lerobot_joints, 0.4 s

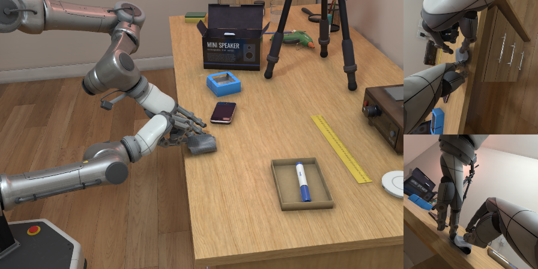R joints 62 -3 -70 56 -139 -12 -164, 544 411 53, 26 79 -56, 17 53 83, 6, tips 16 34 134, 17 66 135, 7 47 80, -11 43 71. L joints 11 73 -38 139 26 -101 62, 428 450 13, -29 40 -87, -95 -27 19, 40, tips 30 -104 101, 29 -156 104, 5 -166 110, -19 -157 105. Torso joints 608. Camera 1196 -265 656, -56 63 -54, 77 63 -6
{"right_j1.pos": 62.1, "right_j2.pos": -3.3, "right_j3.pos": -69.8, "right_j4.pos": 55.7, "right_j5.pos": -138.8, "right_j6.pos": -12.0, "right_j7.pos": -164.3, "right_grip.pos": 6, "right_thumb_x.pos": 15.9, "right_thumb_y.pos": 34.2, "right_thumb_z.pos": 134.2, "right_index_x.pos": 16.7, "right_index_y.pos": 65.8, "right_index_z.pos": 135.2, "right_middle_x.pos": 6.7, "right_middle_y.pos": 46.8, "right_middle_z.pos": 80.2, "right_ring_x.pos": -10.6, "right_ring_y.pos": 43.4, "right_ring_z.pos": 71.3, "left_j1.pos": 11.0, "left_j2.pos": 73.2, "left_j3.pos": -37.6, "left_j4.pos": 138.7, "left_j5.pos": 26.2, "left_j6.pos": -100.6, "left_j7.pos": 62.3, "left_grip.pos": 39, "left_thumb_x.pos": 30.4, "left_thumb_y.pos": -104.3, "left_thumb_z.pos": 101.2, "left_index_x.pos": 29.0, "left_index_y.pos": -155.6, "left_index_z.pos": 104.0, "left_middle_x.pos": 4.9, "left_middle_y.pos": -165.6, "left_middle_z.pos": 110.3, "left_ring_x.pos": -18.9, "left_ring_y.pos": -156.8, "left_ring_z.pos": 105.3, "t1.pos": 608.2}

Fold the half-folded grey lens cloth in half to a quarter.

{"right_j1.pos": 60.6, "right_j2.pos": -5.5, "right_j3.pos": -67.0, "right_j4.pos": 52.7, "right_j5.pos": -139.6, "right_j6.pos": -13.0, "right_j7.pos": -166.6, "right_grip.pos": 6, "right_thumb_x.pos": 16.1, "right_thumb_y.pos": 34.4, "right_thumb_z.pos": 134.2, "right_index_x.pos": 16.4, "right_index_y.pos": 67.0, "right_index_z.pos": 135.8, "right_middle_x.pos": 6.6, "right_middle_y.pos": 46.7, "right_middle_z.pos": 79.7, "right_ring_x.pos": -10.7, "right_ring_y.pos": 43.4, "right_ring_z.pos": 71.4, "left_j1.pos": 11.0, "left_j2.pos": 73.2, "left_j3.pos": -37.6, "left_j4.pos": 138.7, "left_j5.pos": 26.2, "left_j6.pos": -100.6, "left_j7.pos": 62.3, "left_grip.pos": 38, "left_thumb_x.pos": 30.3, "left_thumb_y.pos": -104.1, "left_thumb_z.pos": 100.7, "left_index_x.pos": 28.9, "left_index_y.pos": -155.4, "left_index_z.pos": 104.4, "left_middle_x.pos": 4.7, "left_middle_y.pos": -164.8, "left_middle_z.pos": 111.1, "left_ring_x.pos": -19.2, "left_ring_y.pos": -156.6, "left_ring_z.pos": 104.7, "t1.pos": 608.2}
